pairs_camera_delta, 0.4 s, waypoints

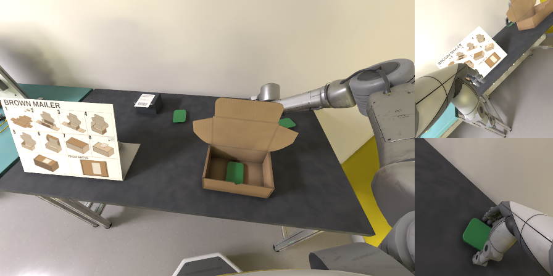R 240 -128 904, 0 66 75, -5 -75 66, 87, tips 10 0 134, 25 103 135, 6 103 135, -11 104 131. L -644 259 372, 7 54 84, -37 80 -48, 87, tips 10 0 134, 25 -103 135, 6 -103 136, -11 -104 132. Base. Camera 1453, 0 -67 -74

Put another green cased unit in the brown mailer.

R: position x=+0 y=+1 z=+0 rotation rx=-0.1 ry=+0.0 rz=+0.0 grip=-9 thumb thumb_x=+1 thumb_y=+6 thumb_z=+0 index index_x=+0 index_y=-7 index_z=+0 middle middle_x=+0 middle_y=-6 middle_z=+1 ring ring_x=+0 ring_y=-6 ring_z=+0 | L: position x=+0 y=+0 z=+0 thumb thumb_x=+0 thumb_y=+0 thumb_z=+0 index index_x=+0 index_y=+0 index_z=+0 middle middle_x=+0 middle_y=+1 middle_z=+0 ring ring_x=+0 ring_y=+0 ring_z=+0 | base forward=+0 left=+0 turn_left=+0.0
